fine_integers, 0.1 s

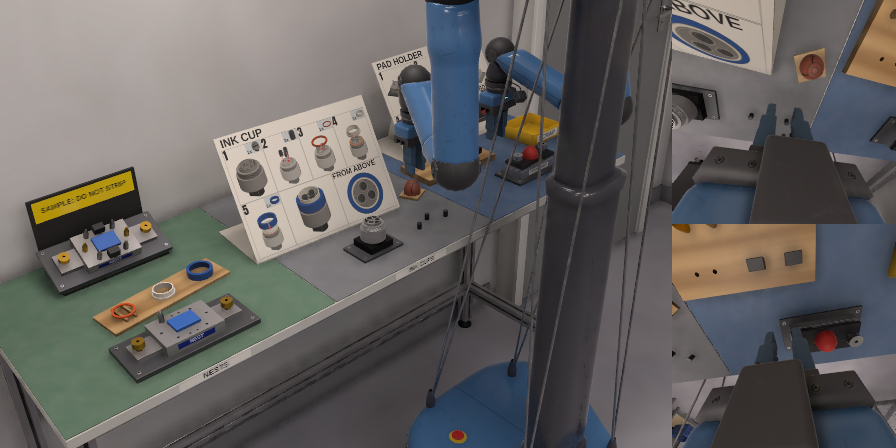R 290 -195 117, 0 -1 -100, 0 -100 1, 24. L 299 97 116, 0 -1 -100, 0 -100 1, 24. Base. Camera -959 1330 968, 69 -53 -50, -63 -77 -5
29007,-19460,11701,31354,-34,42,2417,29945,9692,11646,31354,-29,-19,2370,0,0,0

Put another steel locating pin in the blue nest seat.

29001,-19630,11669,31370,-34,43,2416,30324,8805,11650,31371,-28,-10,2370,0,0,0
